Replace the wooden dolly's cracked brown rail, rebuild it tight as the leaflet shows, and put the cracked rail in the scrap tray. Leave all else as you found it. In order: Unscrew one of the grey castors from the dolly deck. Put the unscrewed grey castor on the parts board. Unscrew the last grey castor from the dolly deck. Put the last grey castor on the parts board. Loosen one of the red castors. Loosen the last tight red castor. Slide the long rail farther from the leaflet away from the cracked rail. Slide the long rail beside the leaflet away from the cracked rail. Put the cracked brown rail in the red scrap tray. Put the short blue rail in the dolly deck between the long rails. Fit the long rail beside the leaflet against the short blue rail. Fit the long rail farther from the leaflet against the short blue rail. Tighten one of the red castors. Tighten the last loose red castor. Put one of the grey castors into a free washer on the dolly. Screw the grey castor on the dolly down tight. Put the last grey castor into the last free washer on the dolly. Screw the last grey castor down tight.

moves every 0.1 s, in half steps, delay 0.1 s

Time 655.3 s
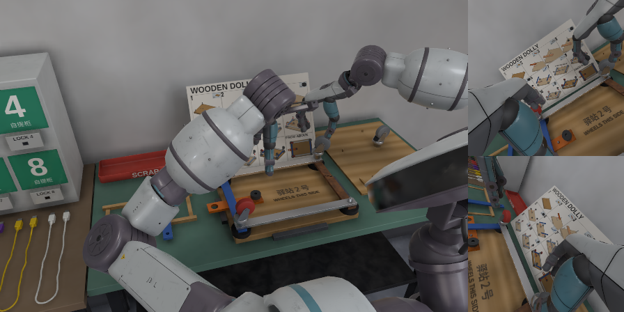C535 R558651498500600500425500566056t521520653i530596654m506596654e681606432 L513642453500600500525500403119t521514652i530370654m506370654e436653385

R505500506500540500500e497476497
R505500506503540499500
R505500504501540498500
R505500504500538500500
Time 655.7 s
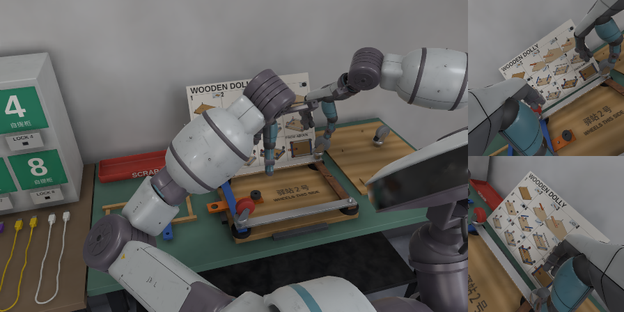C535 R559651499500600500443500582056t521520653i530596654m506596654e681602432 L513642453500600500525500403119t521514652i530370654m506370654e436653385

R506500508500540500500
R508500509501540498500
R506500506501540498500e477480507
R505500506501538498500
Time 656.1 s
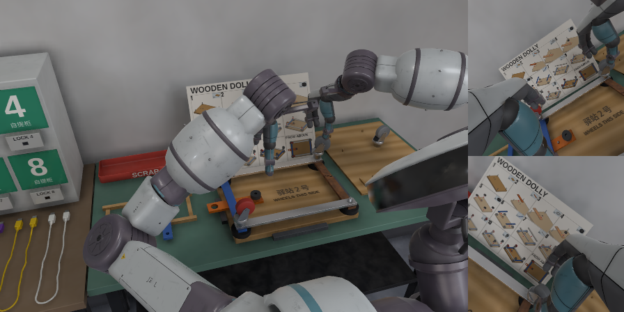C535 R561651500499600500469500595056t521520653i530596654m506596654e678600433 L513642454500600500525500403119t521514652i530370654m506370654e436653385

R505500506501538498500
R505502506501540498500
R505500506501540498500e470482509
R505500506501540498500
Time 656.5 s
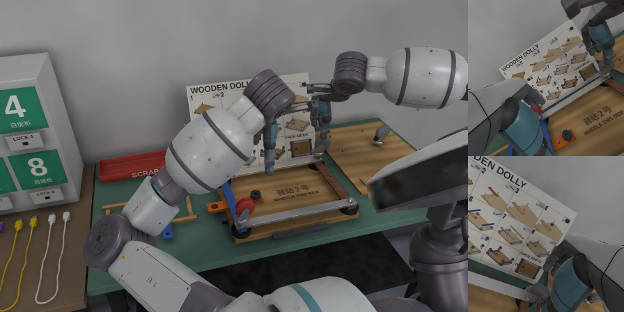C535 R562652502499600500500500600056t521520653i530596654m506596654e672596435 L513642454500600500525500403119t521514652i530370654m506370654e436654385

R505500506501540498500
R506504506501540498500
R506506506501538498500
R505510506499536497500e465492512
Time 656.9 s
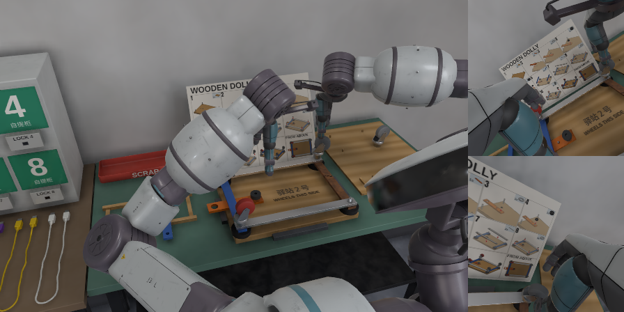C535 R563652503499600501525500597056t521520653i530596654m506596654e667595437 L513642453500600500525500403119t521514652i530370654m506370654e436654385

R503514503498532499500
R504514501500522500500
R502510501501510498500
hold
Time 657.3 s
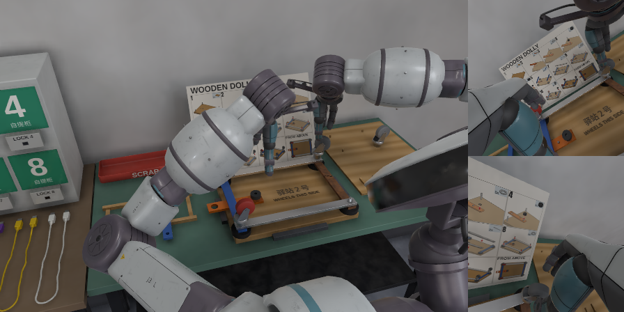C535 R564654503499600500543500590056t521520653i530596654m506596654e662595439 L513642453500600500525500403119t521514652i530370654m506370654e436653385

hold
hold
R500512500500494500500t500503500i500497500m500497500
R502524501500490500500i500499500m500499500
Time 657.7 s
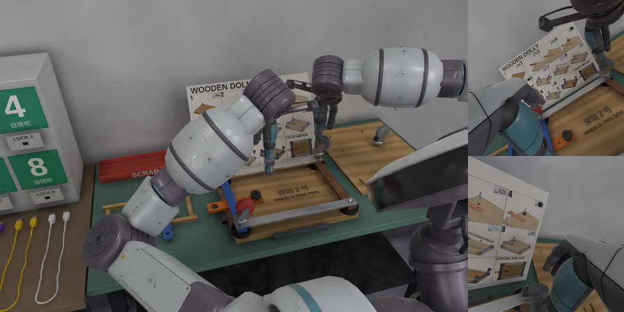C535 R564655504500600500542500591055t521520653i530595654m506596654e661595439 L513642453500600500525500403119t521514652i530370654m506370654e436653385

R502532501500488500500t501511499i500493499m500497499
R501530503500486500500t500501500i500498500m500498500e513510498
R498532499500486500500t500502500m500499500
R498530499499488502500t500509499i500494500m500496500
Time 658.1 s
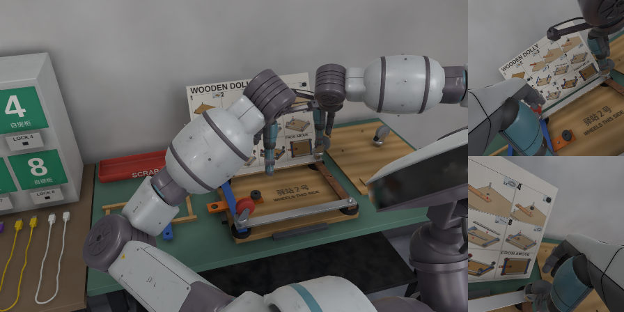C535 R564661504500600500533500594047t521525653i530592654m506593654e664598439 L513642454500600500525500403119t521514652i530370654m506370654e436653384

R500530500499488502500t500500501i500499500m500498500
R501526503500488500500t500505500i500496500m500498500
R501518503500492500500t500494501i500503501m500501501
R500508500
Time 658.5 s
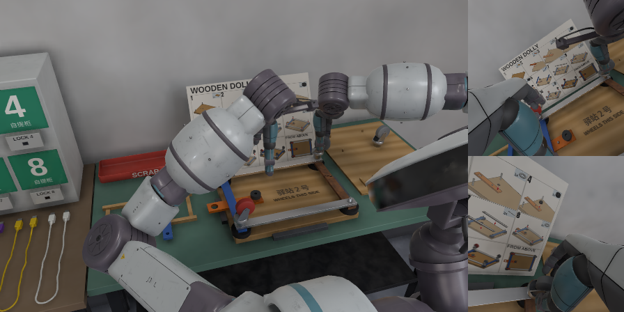C535 R564666504500600500527500596040t521529653i530588654m506591654e665600439 L513642454500600500525500403119t521514652i530370654m506370654e436653384

Ri500503500
hold
Rt500503500i500496500m500498500
Rt500506500i500495500m500494500
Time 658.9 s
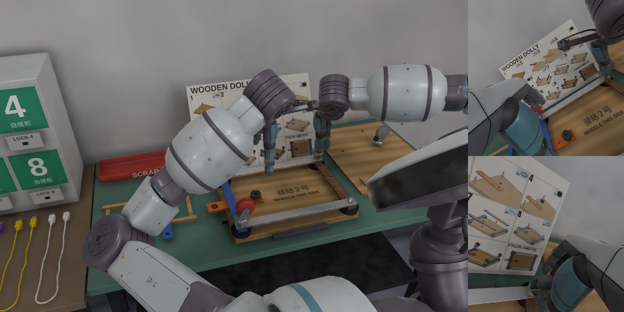C535 R564667504500600500526500597045t522525653i530591655m506591655e666601439 L513642453500600500525500403119t521514652i530370654m506370654e436653384

Ri500495500
Rt500505500i500494500m500494500
Rt500504500i500495500m500494500
Rt500504500i500495500m500494500
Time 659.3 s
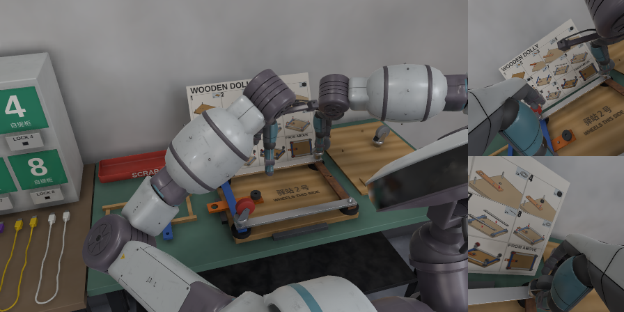C535 R564667504500600500526500597031t522532653i530583655m506584655e666601439 L513642453500600500525500403119t521514652i530370654m506370654e436653384

Rt500504500i500494500m500494500
Rt500499500i500494500m500494500
Ri500494500m500494500
Rt500505499i500497499m500498499
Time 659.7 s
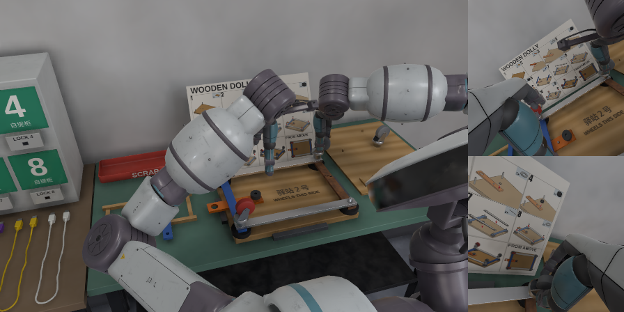C535 R564667504500600500526500596025t522532654i530578655m506578655e666601439 L513642453500600500525500403119t521514652i530370654m506370654e436653384

R498500499t501518496i500491497m500496498
Rt502528492i500486495m501493496
Rt503530490i500483494m501491496
Ri499482494m501489496
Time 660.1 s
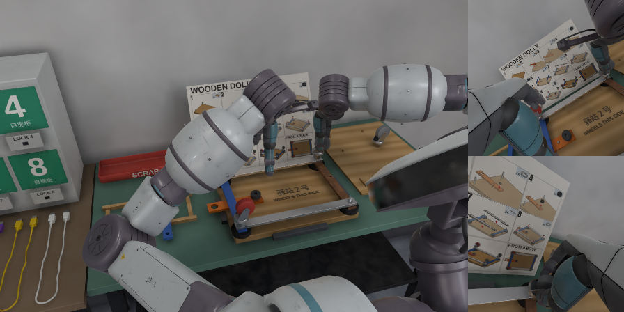C535 R564667504500600500526500596021t522536653i530577655m506578655e666601439 L513642453500600500525500403119t521514652i530370654m506370654e436653384

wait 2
R499500502500484500500
R499498502500468500500e529502488
R501498503500458500500
R501500504500458500500
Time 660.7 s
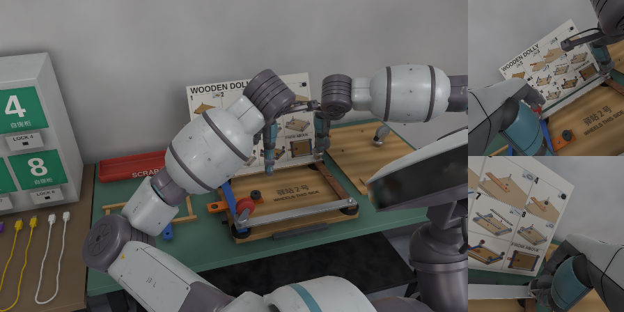C535 R564667504500600500512500599021t522536653i529577655m506577655e670602437 L513642453500600500525500403119t521514652i530370654m506370654e436654385

R501498504499458502500e536506484
R499498502499460502500
R499500502499460502500
R499500502499458502500
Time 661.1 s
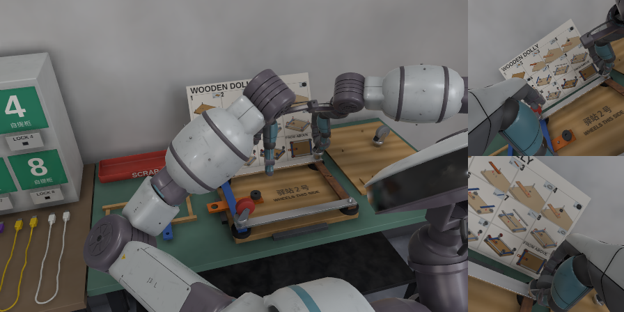C535 R564667504500600500483500599021t522535653i529577655m506577655e676604434 L513642453500600500525500403119t521514652i530370654m506370654e436654385

R499500502499458502500
R499500502499460502500e522510490
R499500502500460500500
R499498502500460500500
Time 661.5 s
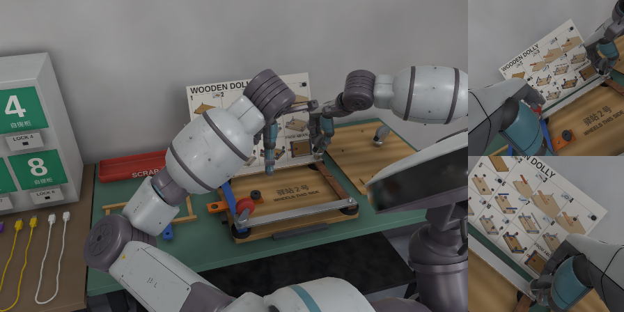C535 R563666505500600500455500589021t522535653i529577655m506577655e681606432 L513642454500600500525500403119t521514652i530370654m506370654e436653385

R500502500499460502500
R501498503499460502500e509510497
R499500502497458501500
R497500501498458499500
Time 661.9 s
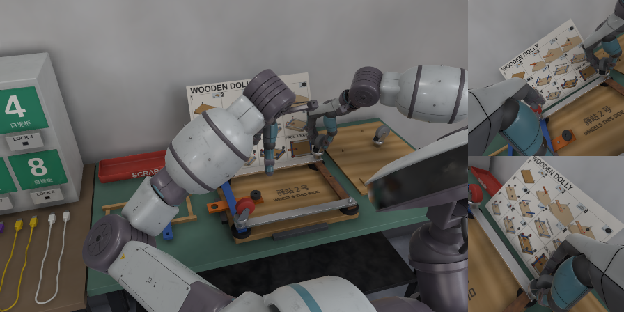C535 R563666505500600501431500573021t522535653i529577655m506577655e683608432 L513642454500600500525500403119t521514652i530370654m506370654e436653384

R498502499500460500500
R499498502500460500500
R500498500497460501500
R499498502497460501500e486516510
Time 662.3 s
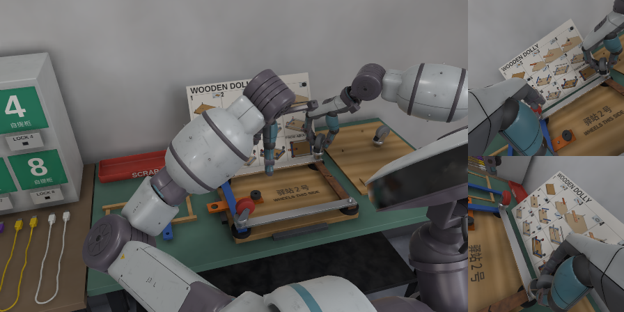C535 R563667505500600501415500553021t522535653i529577655m506577655e682612432 L513642454500600500525500403119t521514652i530370654m506370654e436653384

R500500500500460500500
R497498501500458500500
R498498499498458499500
R500500500498460499500
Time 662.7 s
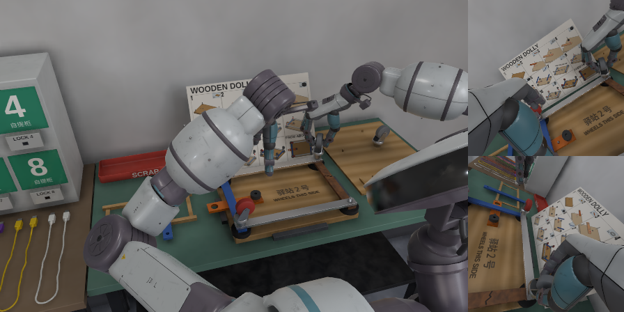C535 R563666505499600501404499526021t522535653i529577655m506577655e680616435 L513642454500600500525500403119t521514652i530370654m506370654e436654385

R500500500501460498500e470510516
R500500500501460498500
R500498500499460497500t501528491i500481493
R500502500499458497500
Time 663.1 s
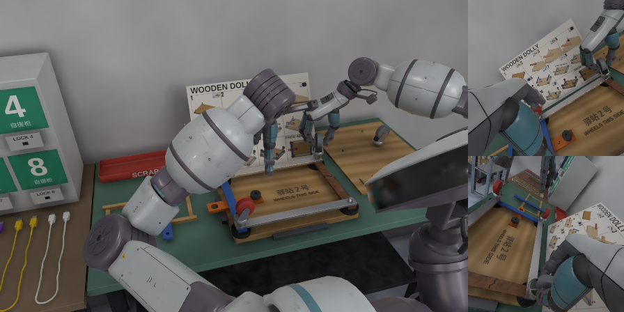C535 R562666505499600501400499498021t522535653i529577655m506577655e674619438 L513642454500600500525500403119t521514652i530370654m506370654e436653385

R499502502499458497500e457506518
R500500500501460498500
R500498500501460498500
R500500500499460497500
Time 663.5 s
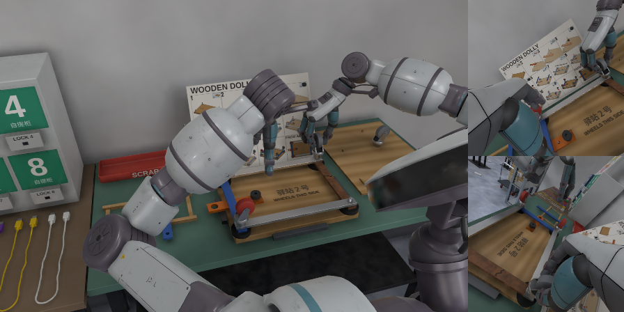C535 R562666505499600500406499466021t522535653i529577655m506577655e664622442 L513642454500600500525500403119t521514652i530370654m506370654e436653385

R498500499499460497500e450498518
R498500499501460498500
R500498500501458496500
R500498500501458496500
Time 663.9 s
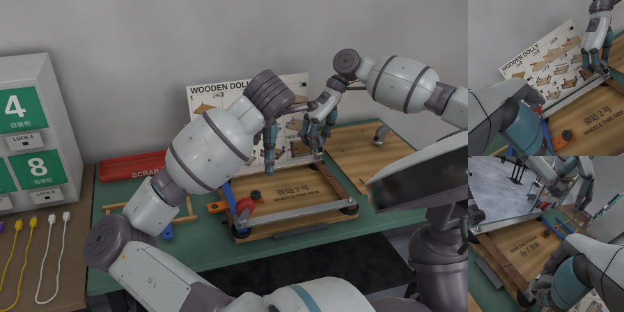C535 R562666505499600500418499443021t522535653i529577655m506577655e657622444 L513642454500600500525500403119t521514652i530370654m506370654e436654385

R500500500501460496500e448492513
R500500500501460498500
R500498500501460498500
R500500500501460496500
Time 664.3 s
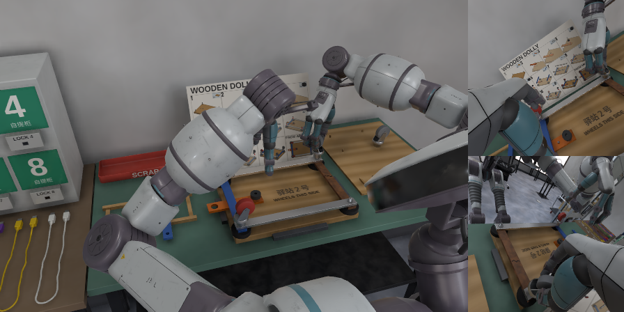C535 R561666505498600500441499419021t522535653i529577655m506577655e645622447 L513642453500600500525500403119t521514652i530370654m506370654e436653385

R500500500501460496500e449488509
R500500500501460496500
R500498500501458496500
R499500502501458496500e453480504
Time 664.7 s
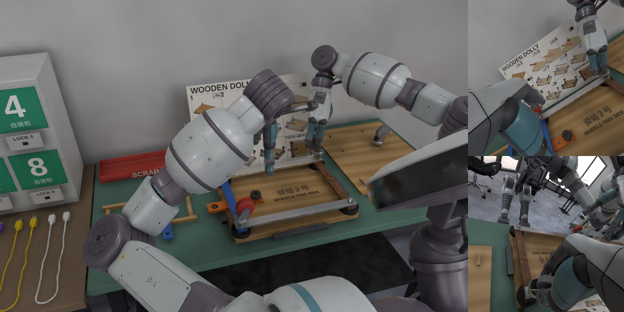C535 R561666504499600499462499407021t522535653i529577655m506577655e638621448 L513642454500600500525500403119t521514652i530370654m506370654e436653385

R499500502501460496500e458460501
R500498500503462497500e466452500
R502496501503476499500
hold
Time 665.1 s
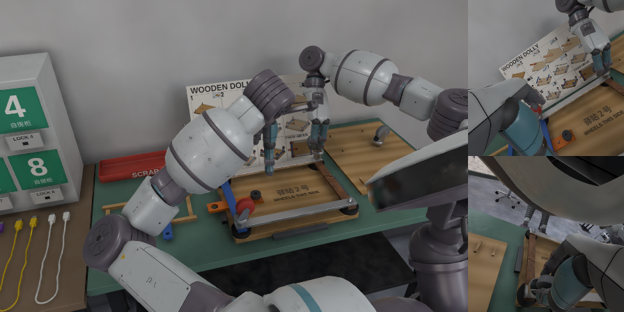C535 R561666504499600499490499400021t522535653i529577655m506577655e630615449 L513642454500600500525500403119t521514652i530370654m506370654e436653385

R503496505
R501496503
R499496502503500499500
R499496502
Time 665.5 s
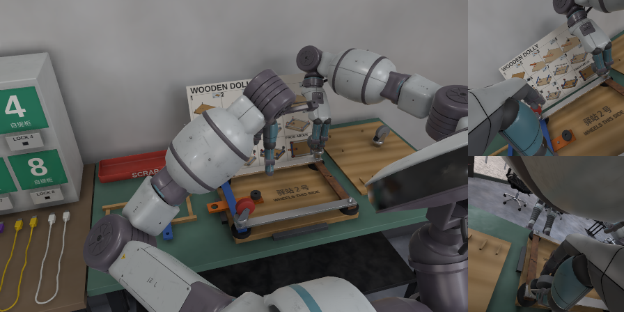C535 R561666504499600499495499400021t522535653i529577655m506577655e629614449 L513642453500600500525500403119t521514652i530370654m506370654e436654385

hold
hold
R501492503503504499500
R502486501503508499500
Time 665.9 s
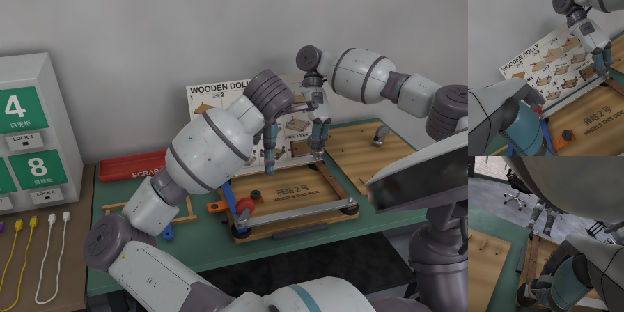C535 R561666504500600499495499400021t522535653i529577655m506577655e629614449 L513642453500600500525500403119t521514652i530370654m506370654e436654385

R502482501503510499500
R502482501501514498500
R502478501500522500500e518486497
R504472499500532500500
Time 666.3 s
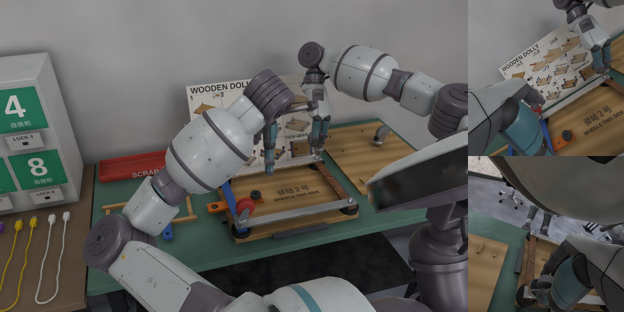C535 R561663504500600500488500401021t522535653i529577655m506577655e630613449 L513642454500600500525500403119t521514652i530370654m506370654e436654385

R510468501502540501500
R514472502500540500500
R519474506499540502500e551488491
R522480509499540502500
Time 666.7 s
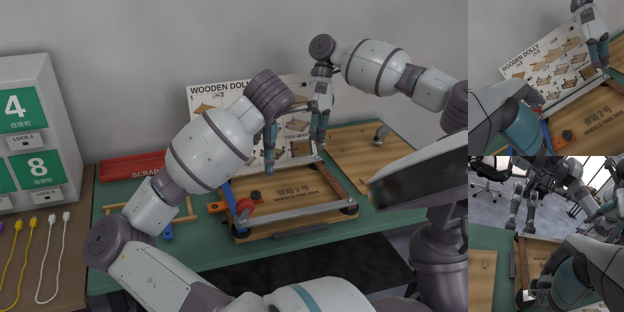C535 R564657504501600500461500408021t522535653i529577655m506577655e640610447 L513642453500600500525500403119t521514652i530370654m506370654e436653385

R528482511499540502500
R532486512499540502500
R538486514501540503500e563492486
R540486512502540501500
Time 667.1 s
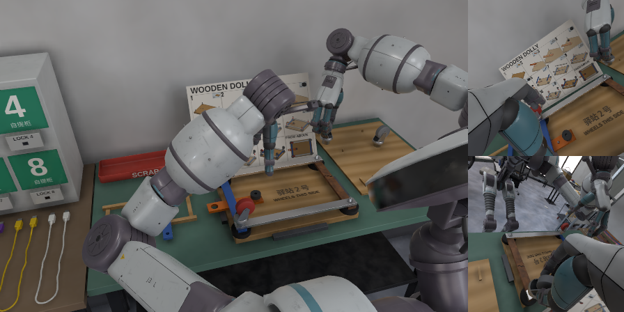C535 R568654506500600499439500420021t522535653i529577655m506577655e649609446 L513642453500600500525500403119t521514652i530370654m506370654e436653384

R541486511500540500500
R540488512499540502500
R543490516499540502500e562494477
R545492516500540500500
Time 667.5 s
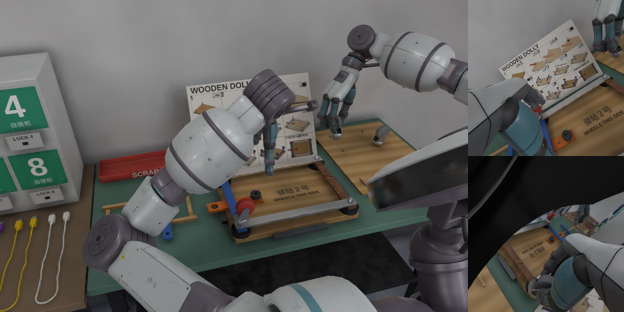C535 R577651509500600500417500444021t522535653i529577655m506577655e664608441 L513642453500600500525500403119t521514652i530370654m506370654e436653385

R542492519502538501500
R537492522501538503500
R537492524501540503500e546494479
R537494524500540500500
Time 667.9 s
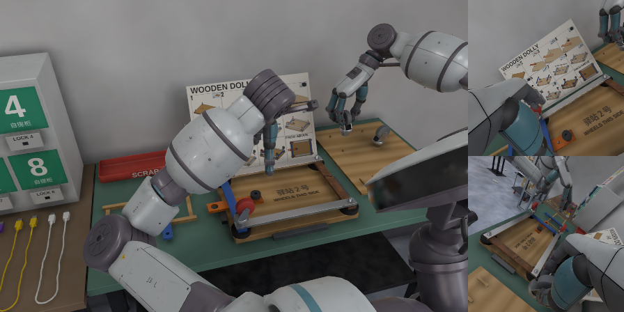C535 R586650513500600500405500469021t522535653i529577655m506577655e674607436 L513642453500600500525500403119t521514652i530370654m506370654e436653385

R536496526500540500500
R533500529500538500500
R534496533502540501500e531490480
R532494533502540501500
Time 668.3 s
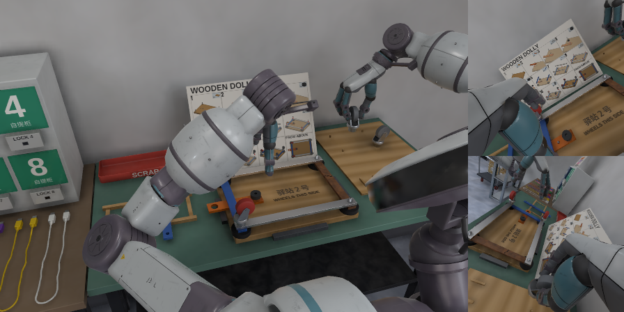C535 R593649519500600499400500497021t522535653i529577655m506577655e681606432 L513642453500600500525500403119t521514652i530370654m506370654e436653385

R533492535502540501500
R530496539502538501500
R529496542502538501500
R527498542500540500500e509486490
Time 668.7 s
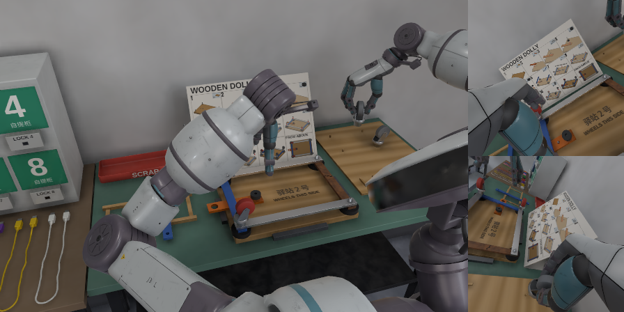C535 R598648526500600499402500521021t522535653i529577655m506577655e684605430 L513642453500600500525500403119t521514652i530370654m506370654e436653385

R526498544500540500500 Le500500500
R526496546503540499500
R525494548503540499500
R526502546503540499500
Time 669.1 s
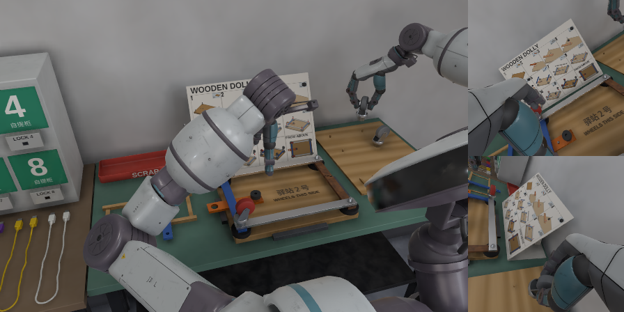C535 R604648535500600499412500548021t522535653i529577655m506577655e685601429 L513642454500600500525500403119t521514652i530370654m506370654e436653385

R522502549502540501500
R522502551502540501500
R524504549503538499500
R526504546503538499500
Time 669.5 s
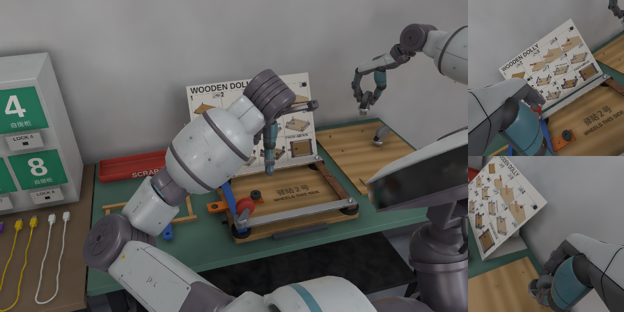C535 R609648545499600499429500571021t522535653i529577655m506577655e683600430 L513642454500600500525500403119t521514652i530370654m506370654e436653385

R526506546503540499500e481480507
R527510546501540498500
R524518543501540498500
R521528540503538499500
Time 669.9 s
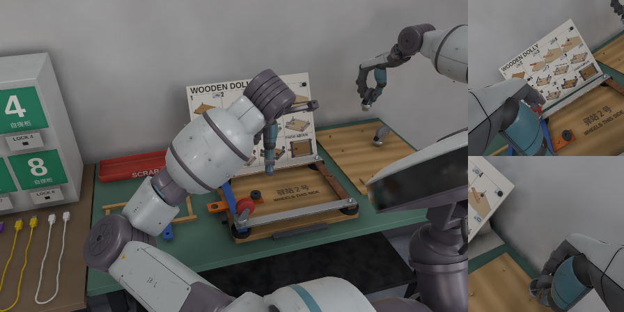C535 R614650554499600499451500587021t522535653i529577655m506577655e679597431 L513642453500600500525500403119t521514652i530370654m506370654e436654385

R518546531503532499500
R514558521501524498500e487506508
R507568513501514498500
R502562507
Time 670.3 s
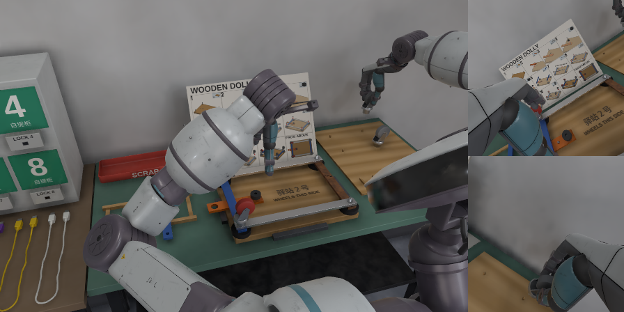C535 R618660561499600499474500597021t522535653i529577655m506577655e675598434 L513642454500600500525500403119t521514652i530370654m506370654e436653385

R500544500
R502516501
hold
hold
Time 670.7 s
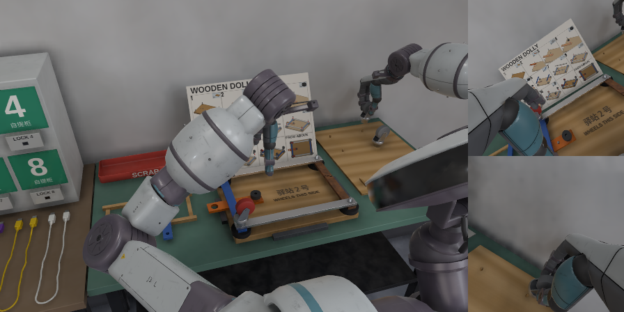C535 R619668562500600500475500597021t522535653i529577655m506577655e676601434 L513642454500600500525500403119t521514652i530370654m506370654e436653385

R500504500
R500512500
R502518501
R502518501497500501500
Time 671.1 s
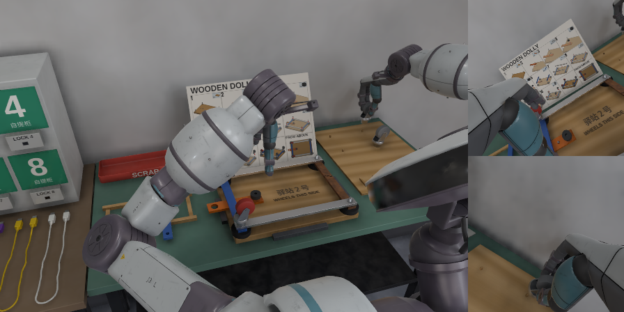C535 R619669562500600500475500597021t522535653i529577655m506577655e676602434 L513642454500600500525500403119t521514652i530370654m506370654e436653385

R502516501e494504505
R500516500
R500512500
R500510500
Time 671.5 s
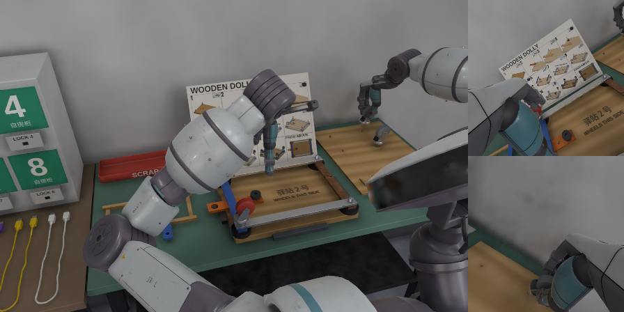C535 R619673562499600499475501597021t522535653i529577655m506577655e675603435 L513642454500600500525500403119t521514652i530370654m506370654e436653385

R502508501
R501508498
R500508500
R500508500
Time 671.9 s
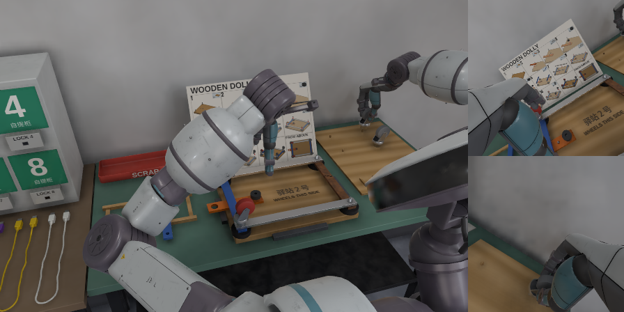C535 R619675562499600499475501597021t522535653i529577655m506577655e675604435 L513642454500600500525500403119t521514652i530370654m506370654e436653385

R500506500
R500504500
R500504500
R500504500
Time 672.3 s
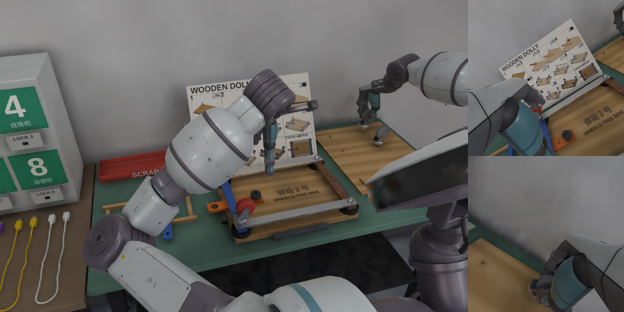C535 R619676562499600499475501597021t522535653i529577655m506577655e675604435 L513642454500600500525500403119t521514652i530370654m506370654e436653385

R500506500
R500504500
Rm500489495
R500500500
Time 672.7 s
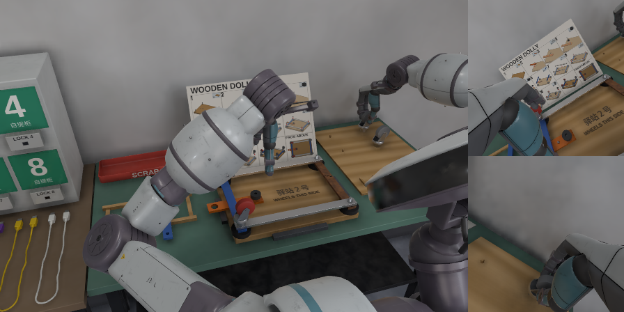C535 R619677562499600499475501597021t522535653i529577655m506577655e675605435 L513642454500600500525500403119t521514652i530370654m506370654e436653385

hold
hold
R500502500
R500506500
hold
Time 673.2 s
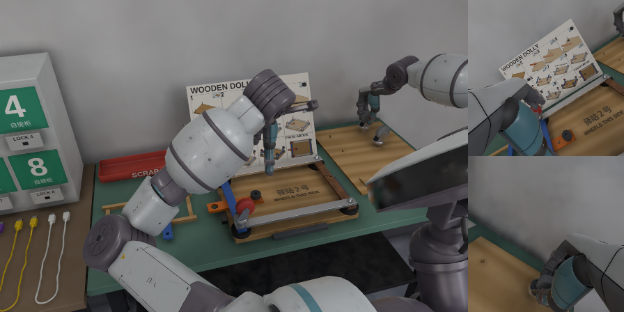C535 R619678562499600499475501597021t522535653i529577655m505577655e675606435 L513642454500600500525500403119t521514652i530370654m506370654e436653385

hold
hold
R499500497t501521494i501486496m501492497
Rt500507499i500495499m500497499
R500500500t500499500i499500500m500501500
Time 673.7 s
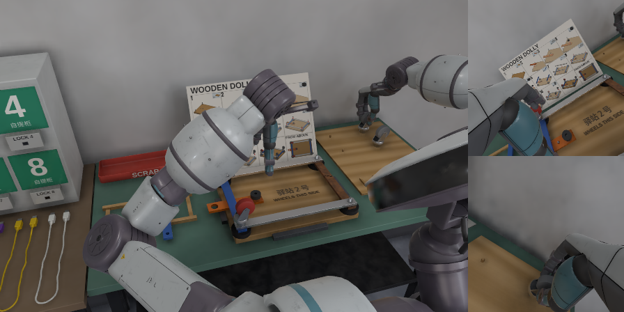C535 R619679562499600499475501597022t522535653i530577655m505577655e675606435 L513642454500600500525500403119t521514652i530370654m506370654e436653385

Ri499501500
Ri500501500m500501500
Rt500500499i500501500m500501500
Rt500498500i500503500m500503500
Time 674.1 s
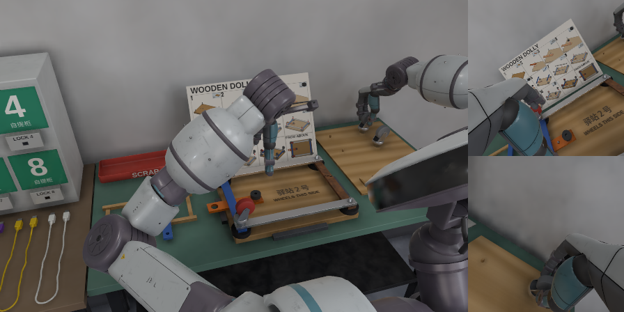C535 R619678562499600499475501597026t521533654i529578655m505579655e675606436 L513642453500600500525500403119t521514652i530370654m506370654e436653385

Rt500494499i500508499m500509499
Rt500491500i500511499m500510499
Rt500491500i501512500m501511500
Rm501507500
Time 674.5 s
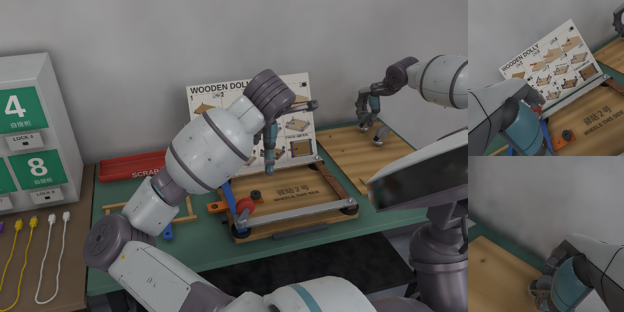C535 R619678562499600499475501597044t521525653i529589654m505589654e675606436 L513642453500600500525500403119t521514652i530370654m506370654e436653385

Rt500498500
hold
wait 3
R500498500
R500486500
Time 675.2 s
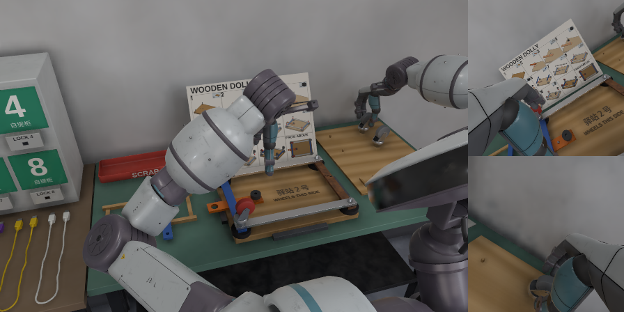C535 R619678562499600499475501597050t521523653i530593655m506593654e675606436 L513642453500600500525500403119t521514652i530370654m506370654e436653385

R500474500
R500466500e499482497
R500466500
R499464502
